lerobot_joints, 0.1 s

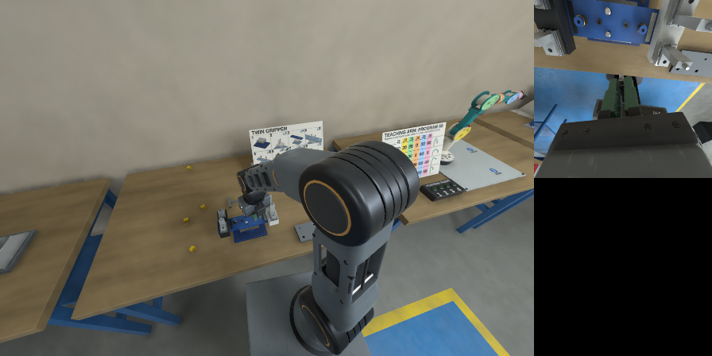R joints -23 8 127 0 45 0, 378 132 203, 0 0 -100, 38 -93 0, 8. Torso joints 585. Base. Head -10 46. Camera 19 152 763, 68 -12 -72, -17 -98 0
{"j1.pos": -22.5, "j2.pos": 8.1, "j3.pos": 126.8, "j4.pos": 0.0, "j5.pos": 45.1, "j6.pos": 0.2, "grip.pos": 9, "t1.pos": 584.5, "forward.pos": 0.0, "left.pos": 0.0, "turn_left.pos": 0.0, "pan.pos": -10.0, "tilt.pos": 46.0}

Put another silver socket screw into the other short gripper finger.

{"j1.pos": -30.7, "j2.pos": 11.4, "j3.pos": 121.5, "j4.pos": 0.5, "j5.pos": 46.9, "j6.pos": 5.2, "grip.pos": 0, "t1.pos": 584.5, "forward.pos": 0.0, "left.pos": 0.0, "turn_left.pos": 0.0, "pan.pos": -9.9, "tilt.pos": 46.0}
